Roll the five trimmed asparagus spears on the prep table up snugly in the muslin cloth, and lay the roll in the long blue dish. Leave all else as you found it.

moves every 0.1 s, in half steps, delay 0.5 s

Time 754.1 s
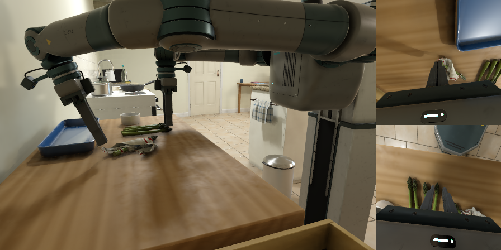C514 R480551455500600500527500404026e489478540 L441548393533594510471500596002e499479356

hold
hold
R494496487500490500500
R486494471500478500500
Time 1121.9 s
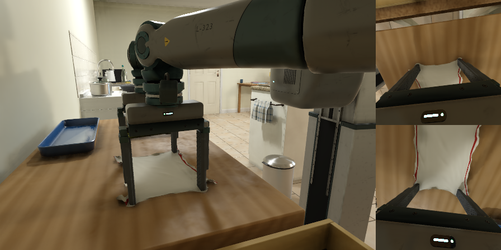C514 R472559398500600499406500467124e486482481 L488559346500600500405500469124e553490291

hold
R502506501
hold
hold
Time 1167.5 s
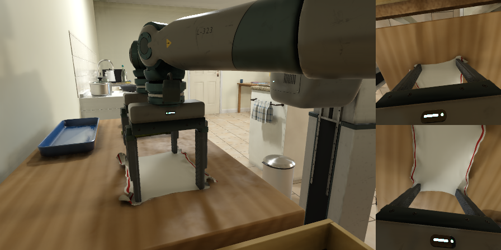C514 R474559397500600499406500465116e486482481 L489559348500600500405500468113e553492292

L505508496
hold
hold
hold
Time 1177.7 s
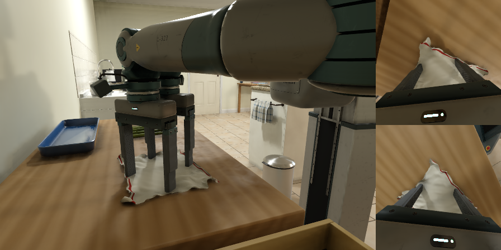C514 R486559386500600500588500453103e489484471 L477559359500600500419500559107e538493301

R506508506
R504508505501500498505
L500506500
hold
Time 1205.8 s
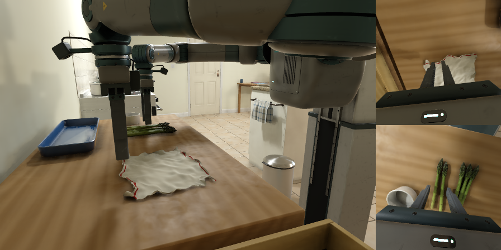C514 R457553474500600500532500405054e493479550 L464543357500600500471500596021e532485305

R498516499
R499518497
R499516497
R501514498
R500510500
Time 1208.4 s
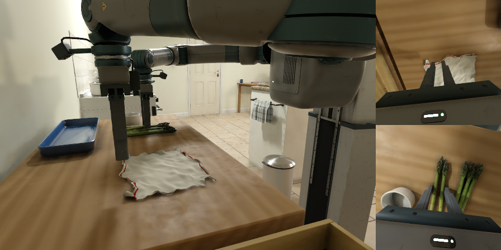C514 R456558473501600501532501405041e493482549 L464543357500600500471500596021e531485306

hold
R503500502499500502497
hold
R503498502500500500497
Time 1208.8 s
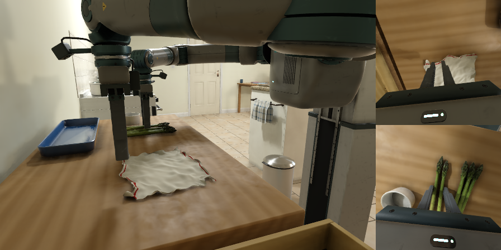C514 R456558473501600501532501405035e493482549 L464543357500600500471500596021e531485306

R502498501
R503498499500500500497
hold
hold
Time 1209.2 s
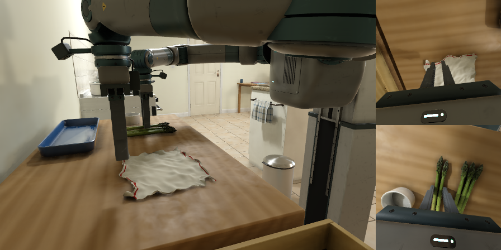C514 R456558473500600501532501405029e493482549 L464543357500600500471500596021e531485306

R502498501
hold
hold
hold
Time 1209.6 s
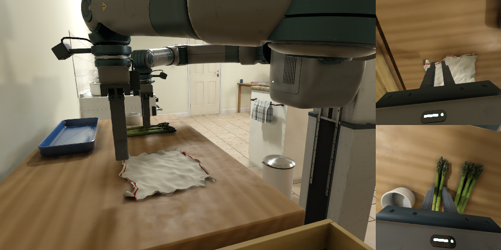C514 R457558473500600501532501405025e493482549 L464543357500600500471500596021e531485306

hold
hold
hold
hold
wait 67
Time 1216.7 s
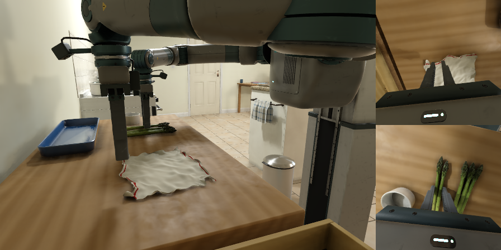C514 R457558473500600501532500405025e493482550 L464543357500600500471500596021e531485306

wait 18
R503496499
R503492499
R503490499
R502488501
R502486501
R503482499
R504478498
R503474495
R503472492
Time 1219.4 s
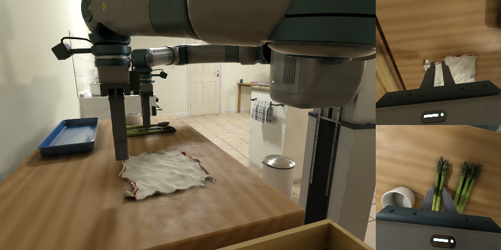C514 R457557473500600501532500405025e493482549 L464543357500600500471500596021e531485306

R504474491
R504480491
R505488489
R504494486
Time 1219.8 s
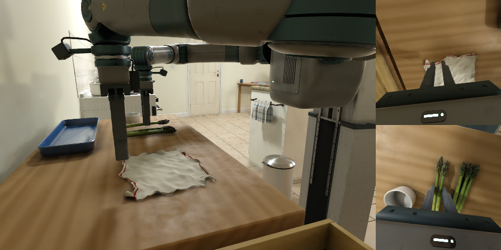C514 R457554473500600501532500405025e493480549 L464543357500600500471500596021e531485306

R506498484
R508498484
R511498481
R510498478500502500500
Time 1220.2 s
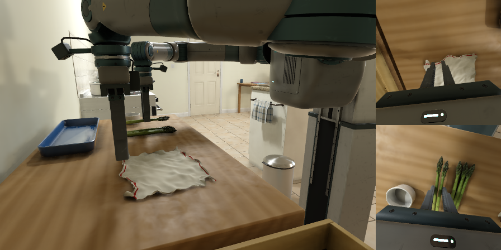C514 R457551471500600501532500405025e492478548 L464543357500600500471500596021e531485306

R511500473
R512500472
R513500470
R512500467
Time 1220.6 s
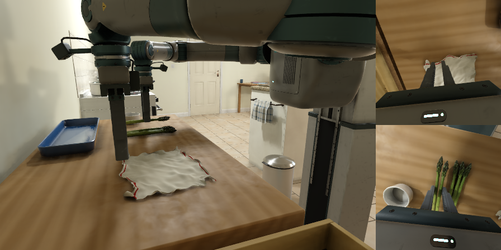C514 R458550468500600501532501405025e492478546 L464543357500600500471500596021e531485306

R513500466500502500500
R516502462
R517502461
R517502461
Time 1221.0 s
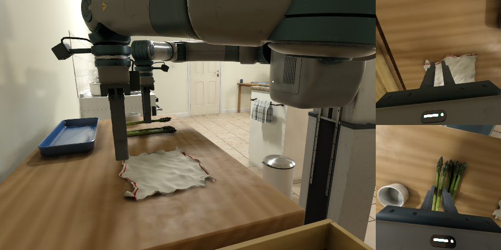C514 R459551464500600501531501405025e490478543 L464543357500600500471500596021e531485306

R512500472
hold
hold
hold
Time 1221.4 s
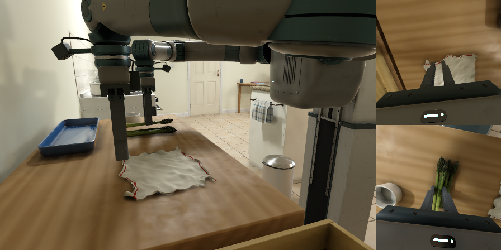C514 R462551458500600501530501405025e489478538 L464543357500600500471500596021e531485306

hold
hold
hold
hold
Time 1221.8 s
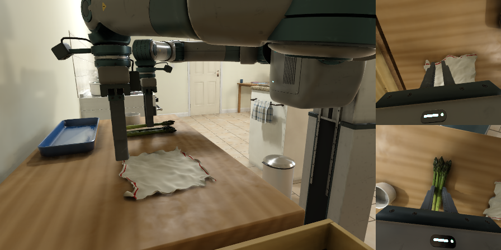C514 R463551453500600501530501405025e487479534 L464543357500600500471500596021e531485306

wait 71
R502500501
R503504502
R503506502
R503506502
R502506504
R502506504
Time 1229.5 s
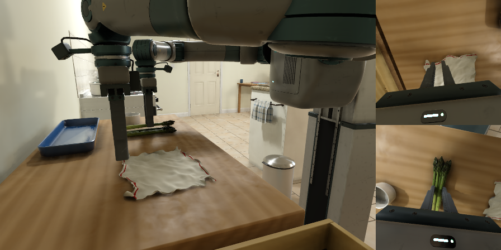C514 R463551453501600501530501405025e487479534 L464543357500600500471500596021e531485306

R502506504
hold
R503504502
hold
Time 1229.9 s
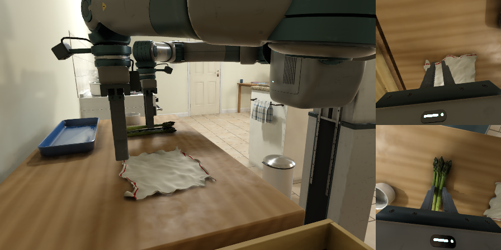C514 R463553453501600501530501405025e487480534 L464543357500600500471500596021e531485306

hold
hold
hold
hold
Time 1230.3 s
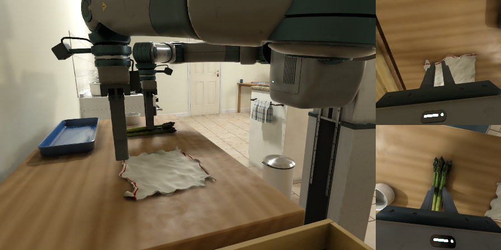C514 R463554453501600501530501405025e487480534 L464543357500600500471500596021e531485306

hold
hold
R502502504
R504502505
R504504505
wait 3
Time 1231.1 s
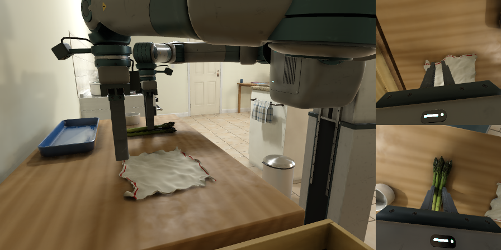C514 R463554453500600501530501405025e487480534 L464543357500600500471500596021e531485306

hold
hold
hold
R502498501
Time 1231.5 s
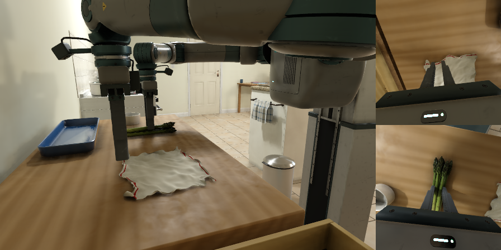C514 R463554454500600501531501405025e487480535 L464543357500600500471500596021e531485306

hold
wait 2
R502500501500500500505
hold
hold
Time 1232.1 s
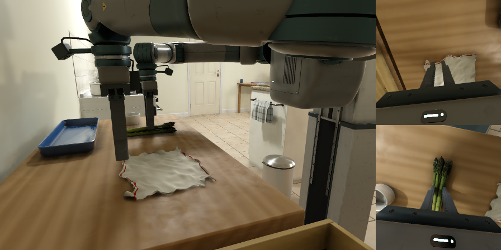C514 R463554454500600501531501405025e487480535 L464543357500600500471500596021e531485306

hold
R503498502500500500505
hold
R501498503499500502510
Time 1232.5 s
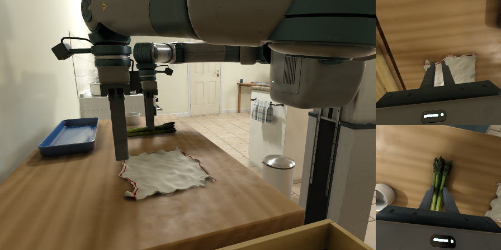C514 R463554454500600501530501405030e487480535 L464543357500600500471500596021e531485306

R501498503
R502498501500500500510
hold
R502498501500500500508
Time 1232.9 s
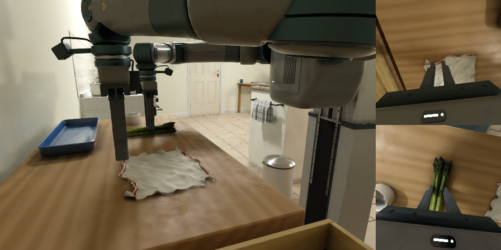C514 R464554454500600501531501405035e487480534 L464543357500600500471500596021e531485306

hold
hold
hold
L524506518500500500512
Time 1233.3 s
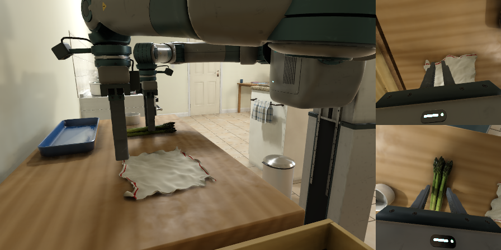C514 R463554454500600501531501405055e487480535 L464543357500600500471500596021e531485306

L543514536500500500524
L556520549
L557520552500500500512
L553520550
L548522547501500498512
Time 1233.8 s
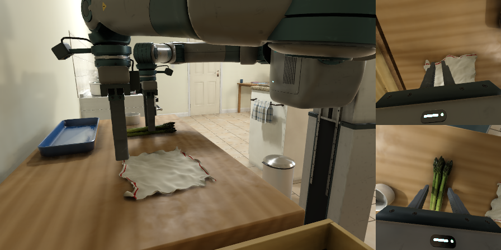C514 R463554454500600501531501405063e487480535 L464543357500600500471500596021e531485306

L542522542
L534520535500500500512
L527520528
L522520522
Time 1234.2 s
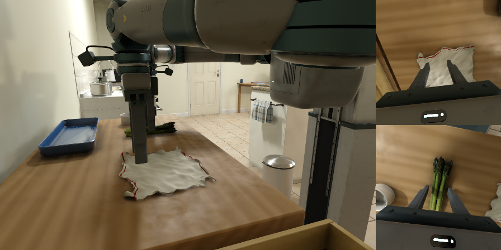C514 R463554454500600501531501405063e487480535 L473547364500600500471500596057e533487305

L516520516
L511520509
L507518507
L507518504
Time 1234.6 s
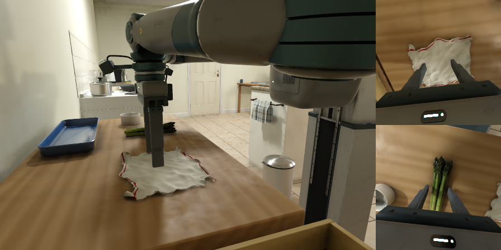C514 R463554454500600501531501405063e487480535 L479551371500600500471500596081e532490305

L505518503
L505518503
L502512504
hold
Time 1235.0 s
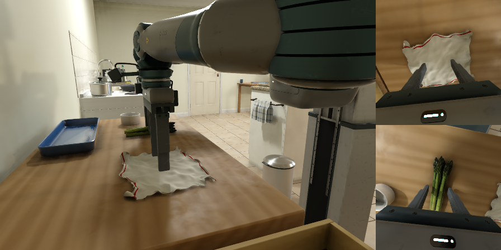C514 R463554454500600501531501405063e487480535 L482554373500600500471500596081e532492306

hold
hold
hold
L502500501
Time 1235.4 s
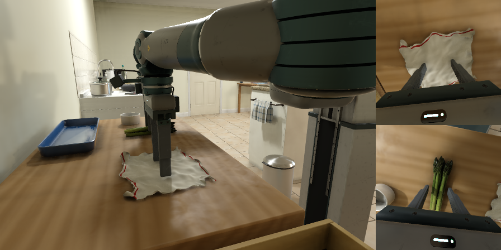C514 R463554454500600501531501405063e487480535 L482558374500600500471501596081e532494306

hold
L502502501
L502502501
L502502501
L502502501
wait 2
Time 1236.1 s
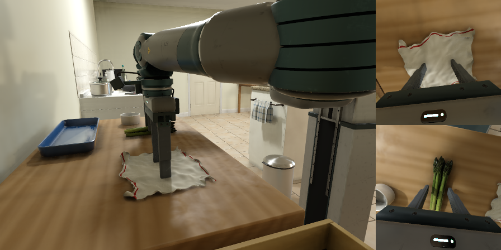C514 R463554454500600501531501405063e487480535 L482559374500600500471500596081e532494306

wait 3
L503502502
L502502504
L500502507
L499502512
L498500513
L499500516500502500500
L498502518
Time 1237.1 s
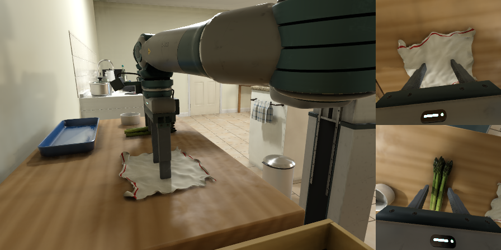C514 R463554454500600501531501405063e487481535 L482559374500600500471500596081e532494306

L497502522
L496502524
L496500528
L493502532500502500500
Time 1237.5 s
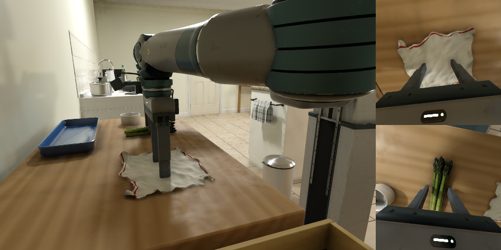C514 R463554454500600501531501405063e487481535 L482559376500600500471500596081e531495307

L491502535
L493502536
L492502538500502500500
L492500538
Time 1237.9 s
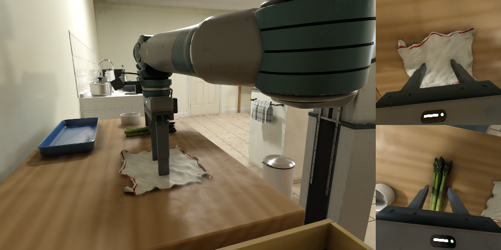C514 R463554454500600501531501405063e487480535 L481559379500600500472500596081e529495309

L492502538
L492502538500502500500
L493502539
L492502540500502500500
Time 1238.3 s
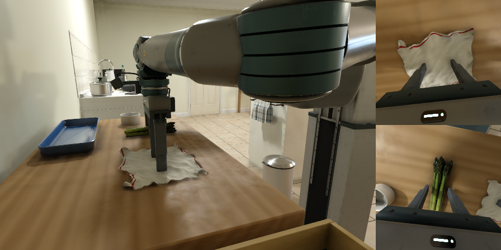C514 R463554454500600501531501405063e487480535 L479559384500600500472500596081e525495312

L492500538
L492502538500502500500
L493502536
L493502536500502500500
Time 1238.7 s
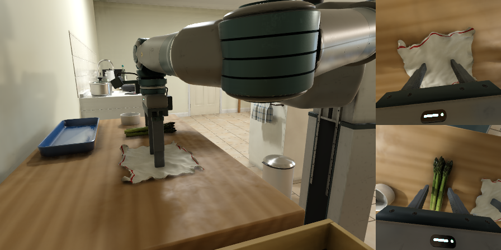C514 R463554454500600501531501405063e487480535 L477559390500600500473500596081e521496317

L494500534500502500500
L492502533
L494502530500502500500
L495500526
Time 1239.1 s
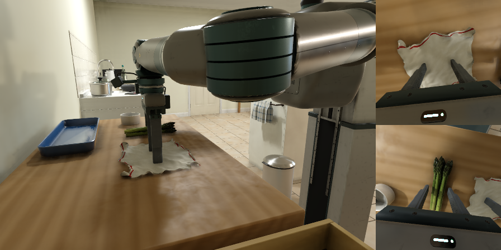C514 R463554454500600501531501405063e487480535 L475559396500600500474500597081e518496322

L497502522
L498500518
L497502515
L498502513
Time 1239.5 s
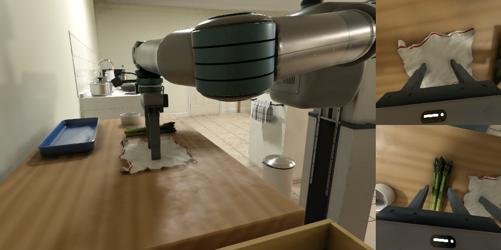C514 R463554454500600501531501405063e487480535 L474559402500600500475500597081e514497327

hold
L501500506
hold
hold
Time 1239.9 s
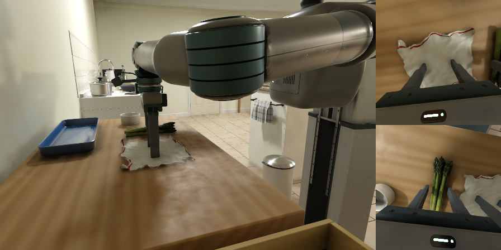C514 R463554454500600501531501405063e487480535 L473559405500600500476500597081e512497330

hold
L502498501
L502494501
L502490501
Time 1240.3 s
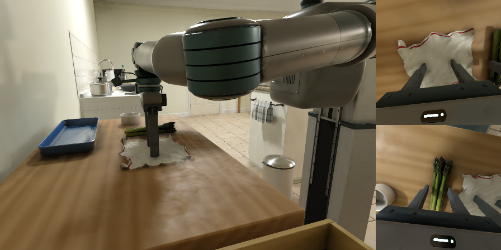C514 R463554454500600501531501405063e487480535 L472559406500600500476500597081e511497331

L502484501
L502480501
L502476501
L500474500
L500474500500502500490
L496474495500500500500
L493474493500498500484
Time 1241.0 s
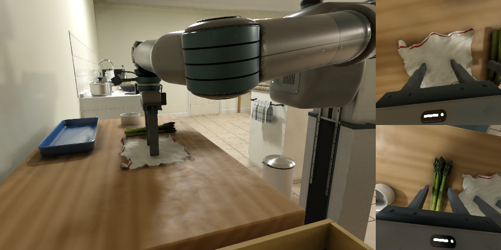C514 R463554454500600501531501405063e487480535 L472558406500600500476500597081e511496331

L486476486
L479476481500498500490
L472478474500498500500
L465478469500498500490
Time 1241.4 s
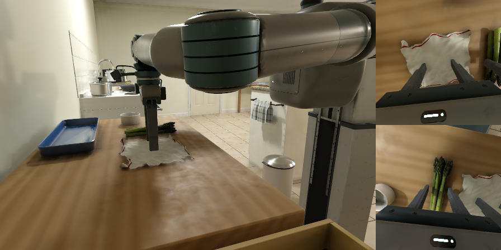C514 R463554454500600501531501405063e487480535 L472554406500600500476500597077e511494331

L458478462500496500500
L451476458499496502490
L447478453
L442480450499498502490
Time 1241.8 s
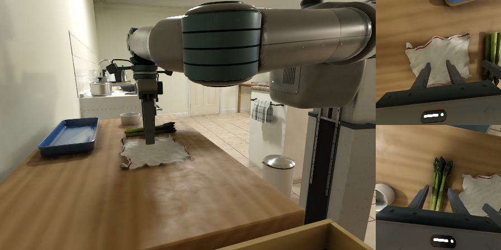C514 R463554454500600501531501405063e487480535 L470550404500600500475500597051e511492331

L436480445500498500500
L434478444500498500500
L451482458
hold
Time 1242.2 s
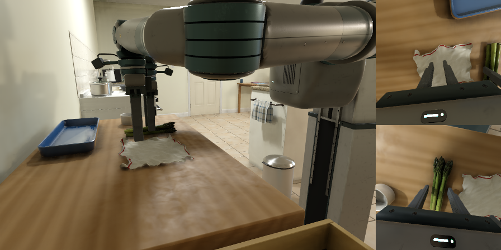C514 R463554454500600501531501405063e487480535 L463547398501600500473500596031e511490329

hold
hold
hold
hold
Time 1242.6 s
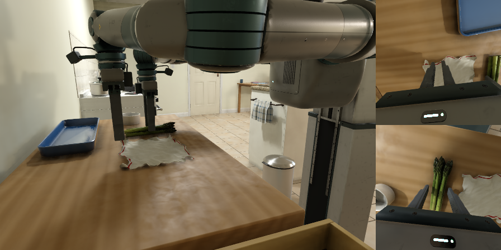C514 R463554454500600501531501405063e487480535 L452543389501600500472500596021e511487329

R503506502
R503512502
R503518502
R502516501
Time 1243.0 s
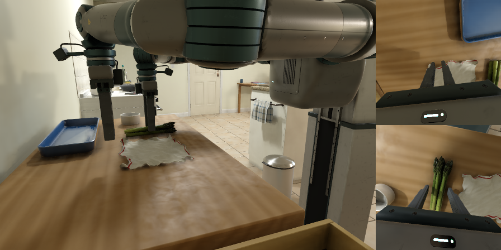C514 R463554454500600501531501405063e487480535 L449542386501600500472500596021e511486330

R502516501
R502514501
hold
hold
